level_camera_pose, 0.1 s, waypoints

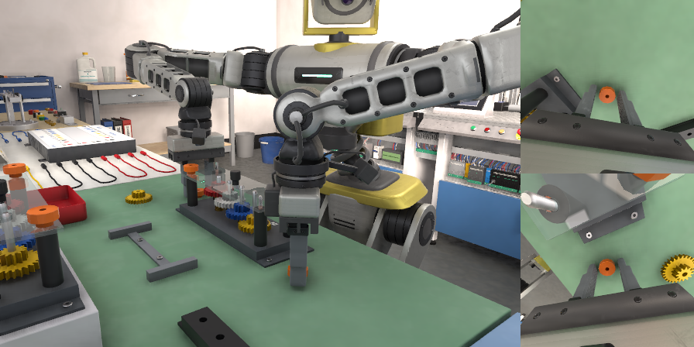R -136 270 871, 0 100 0, -90 0 -44, 38. L 51 269 514, 0 100 0, -12 0 -99, 38. Base. Camera 285, 0 26 97, 100 0 0
R466567468500600500410500456038 L513567378500600500488500401038 B500500500

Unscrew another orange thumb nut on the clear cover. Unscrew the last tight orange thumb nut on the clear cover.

R466558468500600500401500486038 L513557379500600500449500414038
